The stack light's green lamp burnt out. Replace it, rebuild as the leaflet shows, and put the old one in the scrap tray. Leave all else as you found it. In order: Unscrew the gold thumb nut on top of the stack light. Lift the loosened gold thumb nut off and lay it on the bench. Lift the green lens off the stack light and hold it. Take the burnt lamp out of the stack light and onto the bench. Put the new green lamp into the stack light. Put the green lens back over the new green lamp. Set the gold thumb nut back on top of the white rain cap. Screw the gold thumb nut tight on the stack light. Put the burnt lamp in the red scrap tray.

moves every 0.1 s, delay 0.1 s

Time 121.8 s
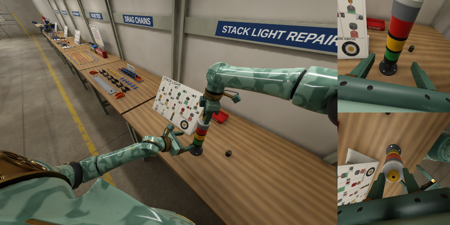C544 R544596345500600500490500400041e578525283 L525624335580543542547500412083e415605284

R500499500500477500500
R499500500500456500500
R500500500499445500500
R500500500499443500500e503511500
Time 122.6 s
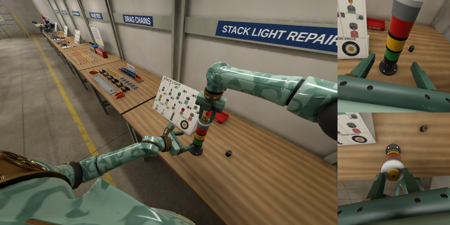C544 R544595345500600500588500452041e581532283 L525624334580543542547500412083e415605284

R499500500499443500500
R499500500499443500500
R500500499500444500500
R500500499500443500500
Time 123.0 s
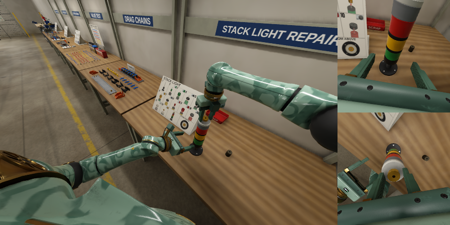C544 R544595345500600500594500533041e582538283 L525624334580543542547500412083e415605284

R500500499500443500500
R499500500499444500500
R499499500499444500500
R499499500500442500500
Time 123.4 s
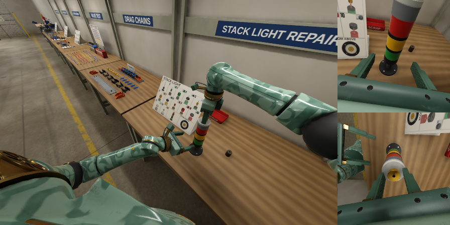C544 R544595345500600500540500592041e582543283 L525624334580543542547500412083e415605284

R500500499500443500500
R500500499500444500500
R499500500500443500500
R500500500500443500500
